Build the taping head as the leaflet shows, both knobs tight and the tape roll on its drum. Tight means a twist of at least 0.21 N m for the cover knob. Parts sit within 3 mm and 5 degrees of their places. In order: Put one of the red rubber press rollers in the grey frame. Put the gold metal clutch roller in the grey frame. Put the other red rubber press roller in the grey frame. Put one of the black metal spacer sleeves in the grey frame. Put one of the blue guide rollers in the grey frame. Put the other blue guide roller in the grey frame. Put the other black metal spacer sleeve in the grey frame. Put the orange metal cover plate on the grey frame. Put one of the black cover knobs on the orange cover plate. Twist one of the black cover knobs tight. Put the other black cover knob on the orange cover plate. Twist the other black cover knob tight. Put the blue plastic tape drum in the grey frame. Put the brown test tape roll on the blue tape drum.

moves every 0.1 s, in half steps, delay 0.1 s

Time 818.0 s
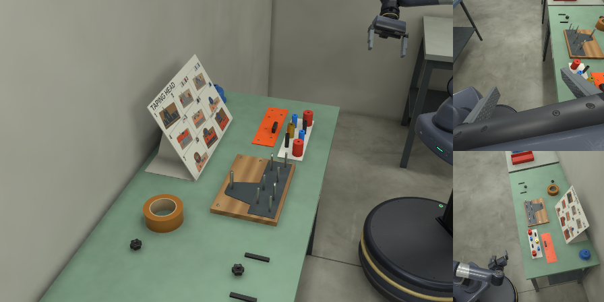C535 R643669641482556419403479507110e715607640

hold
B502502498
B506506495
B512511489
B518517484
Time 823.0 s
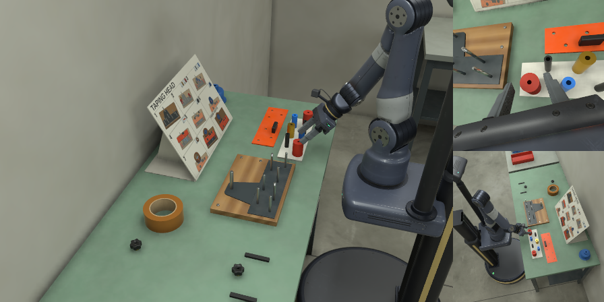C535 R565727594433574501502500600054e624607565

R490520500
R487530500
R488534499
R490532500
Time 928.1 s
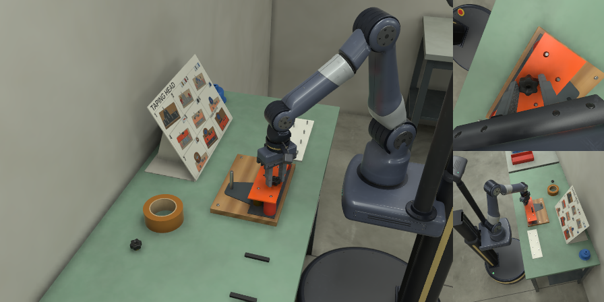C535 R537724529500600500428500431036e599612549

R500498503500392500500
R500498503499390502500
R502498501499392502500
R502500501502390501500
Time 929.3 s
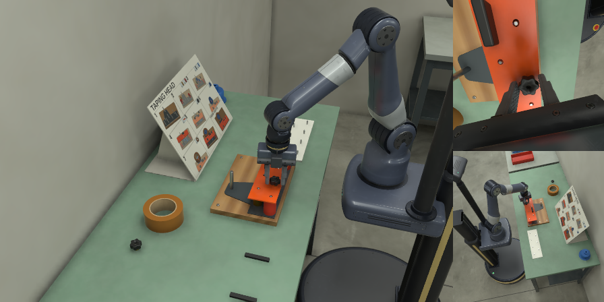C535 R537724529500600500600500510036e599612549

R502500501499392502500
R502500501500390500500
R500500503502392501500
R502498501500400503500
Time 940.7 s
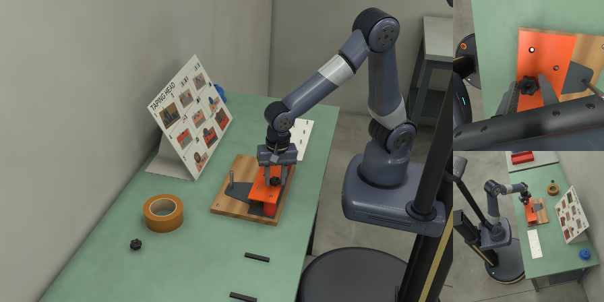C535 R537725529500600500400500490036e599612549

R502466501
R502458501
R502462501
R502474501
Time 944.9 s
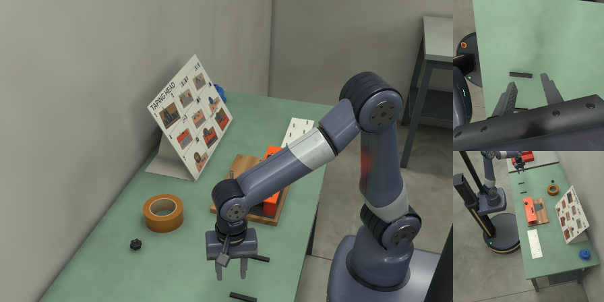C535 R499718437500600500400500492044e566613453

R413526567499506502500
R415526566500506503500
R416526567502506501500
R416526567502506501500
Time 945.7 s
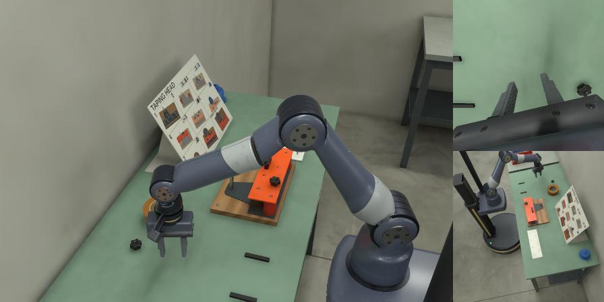C535 R461729465501600500400501501044e534634463

R415526566502506501500
R419526564502506501500
R424524560
R443516545499504502500
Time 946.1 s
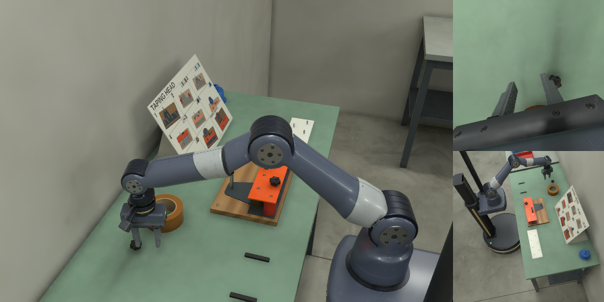C535 R443736479501600500400501505044e521653470

R465510529
R485504513
hold
hold
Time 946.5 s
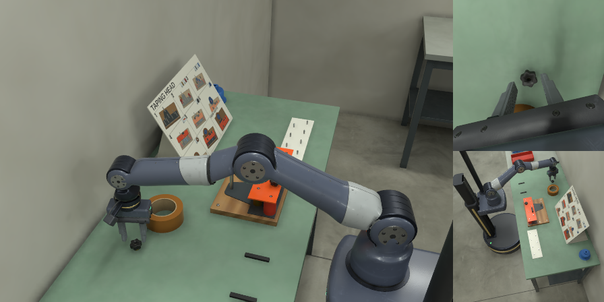C535 R436738485501600499400501507044e517660472

hold
R502512504502500501500
R502526504
R503532502
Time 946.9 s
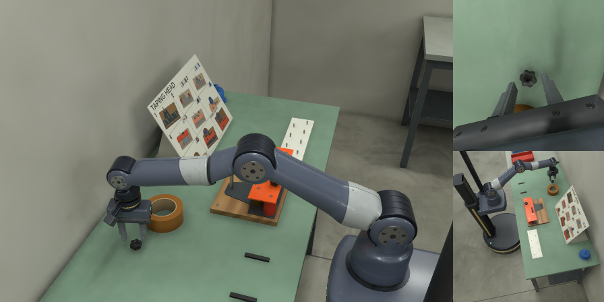C535 R436740485500600500400500507044e517661473

R503530502
R502518501
hold
hold
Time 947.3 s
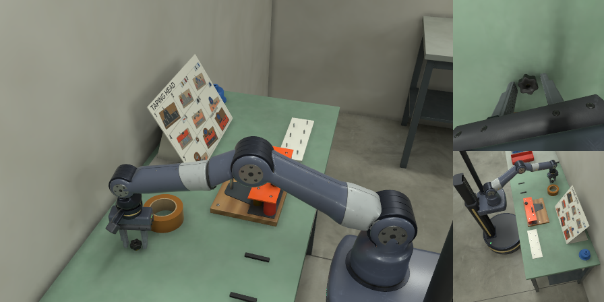C535 R436745485500600500400500507044e516662473

R503498500500500500460
R503498500500500500460
R502498501500500500460
R502498501500500500466
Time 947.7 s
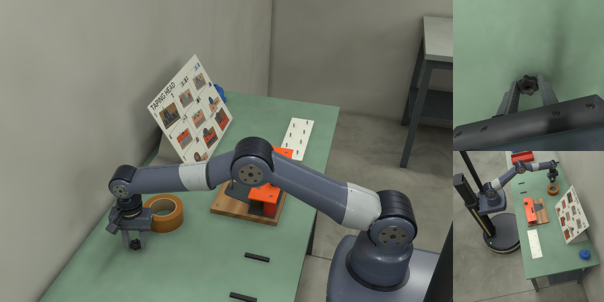C535 R436745485500600500400500507031e516663473

hold
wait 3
R502482501
R502462501
R502432501
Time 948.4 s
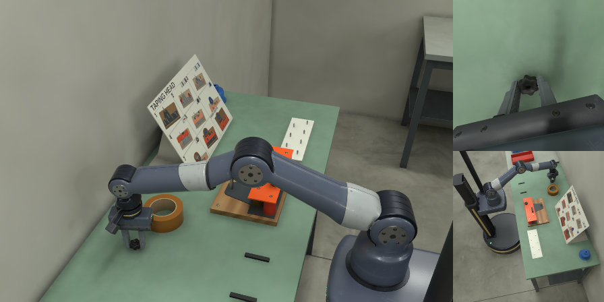C535 R436743485500600500400500507031e517661473

R504412501500498503500
R508398506501494506500
R516400512501484508500
R537416531502462507500
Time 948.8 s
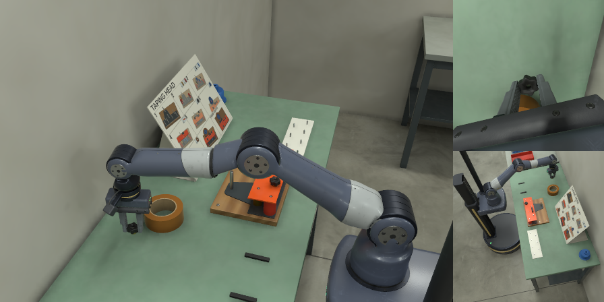C535 R436724486497600501400497503031e522651473

R559438548504440501500
R576464558502424494500
R583488563500418490500
R586498566499416492500
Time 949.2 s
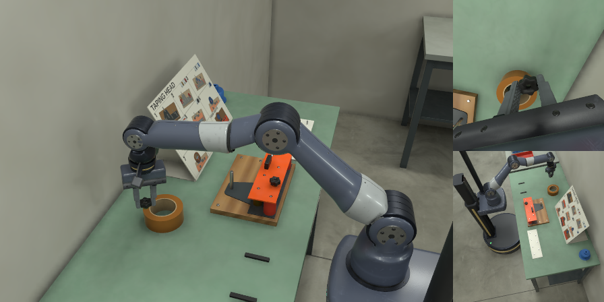C535 R450713496497600500410498457031e533637477

R589498568499416492500
R586496566499418494500
R586498566498416496500
R586500566495416496500
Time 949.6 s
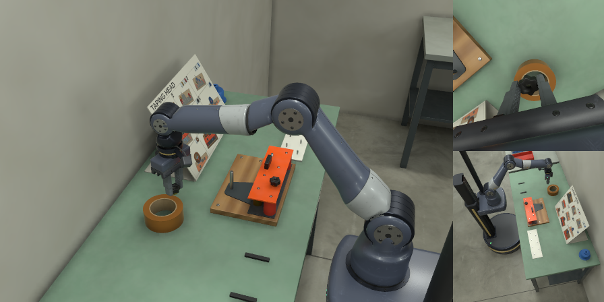C535 R468713511503600499453500412031e544629483

R585498567494418498500
R585498567494418501500
R586498566496418502500
R586498566496420502500
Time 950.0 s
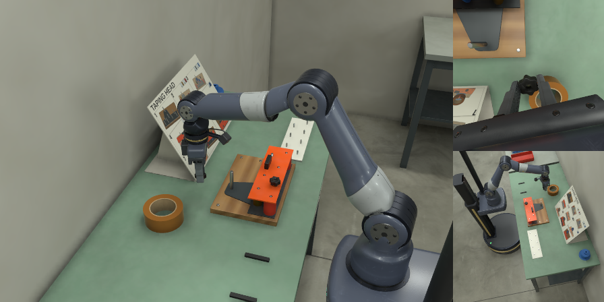C535 R487713525505600496513495401031e554624488

R585498567498422503500
R583500566498422503500
R585500567499422504500
R581498565498424506500
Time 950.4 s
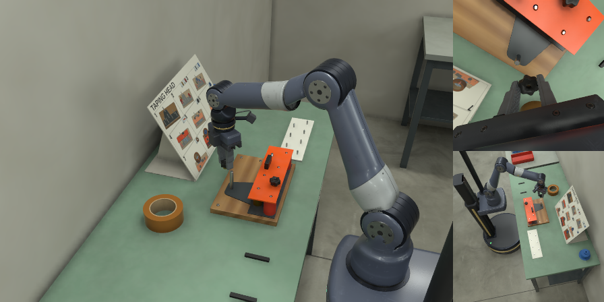C535 R505713539505600495566493425031e563620493

R585498567498422506500
R583498566501424506500
R583498566504422505500
R580498563505424504500
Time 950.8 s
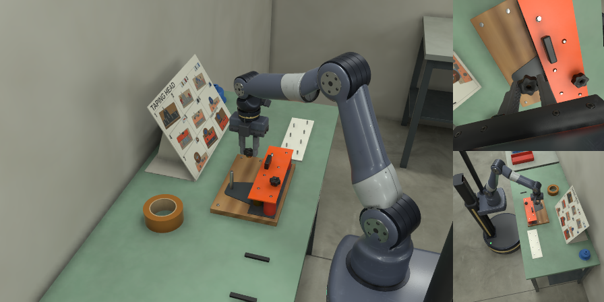C535 R523713554502600496596497474031e571619497

R577500561505430504500
R556500545505448504500
R537500528503466502500
R517498513503484500500
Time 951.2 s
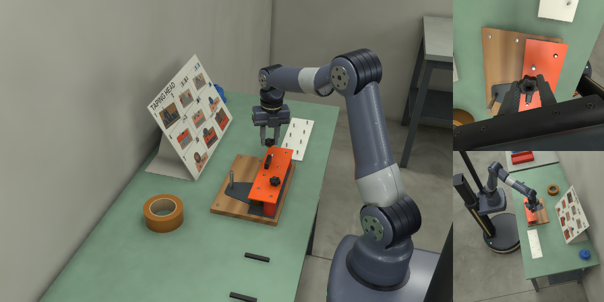C535 R537713565500600499598500519031e576619500

hold
hold
hold
hold
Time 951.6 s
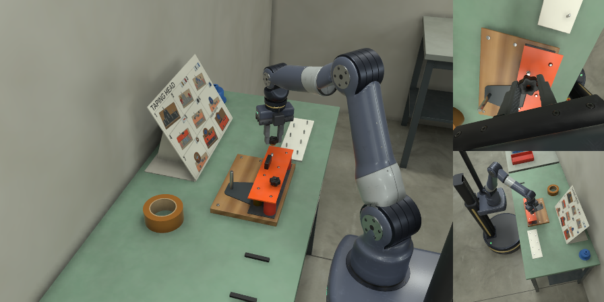C535 R539713566500600500597500523031e576619500

hold
hold
R500500497
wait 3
R500514497
R501530496
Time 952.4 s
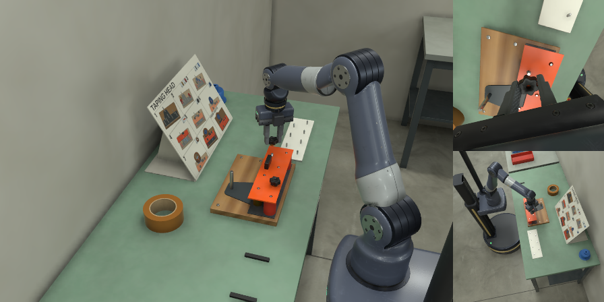C535 R538713566500600500597500523031e576619500

R501536496
R501532498
R501524498
R501516498
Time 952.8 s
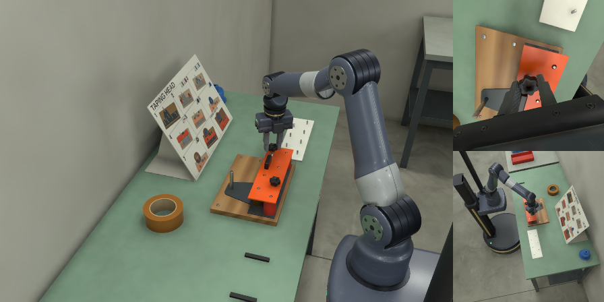C535 R538721566500600500597500523031e575620502

R501512498
R501510498
R501506498
hold
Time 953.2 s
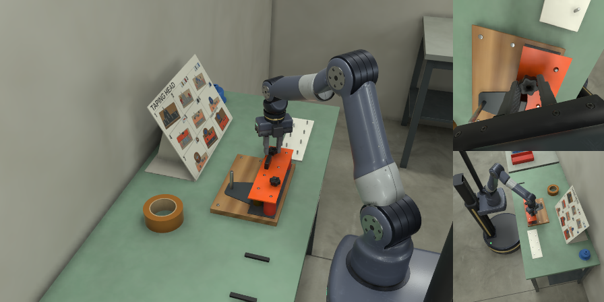C535 R538723566500600500597500523031e574621503

hold
R501504498499544502500
R501502498499590502500
R500502500499610502500
R500500500499610502500
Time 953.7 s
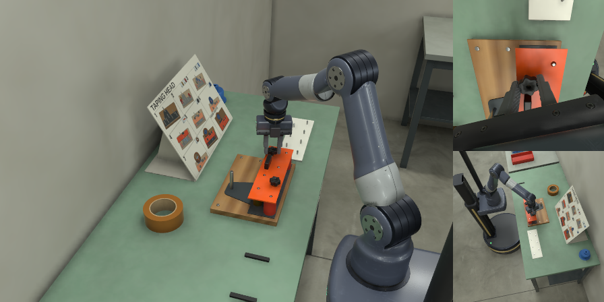C535 R538723566501600500598500480031e574621503

R500500500499608502500
R500500500499610502500
R500500500499610502500
R500500500499608502500
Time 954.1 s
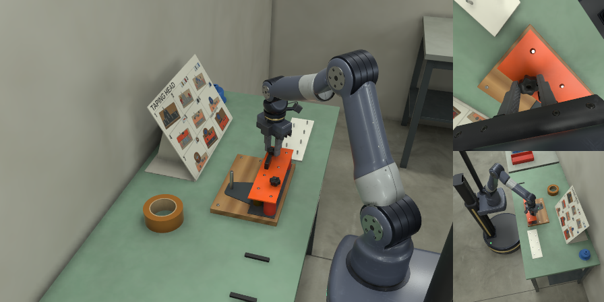C535 R539723566501600500552500415031e574621503

R500500500499608502500
R500500500499610502500
R500500500499610502500
R500500500499608502500
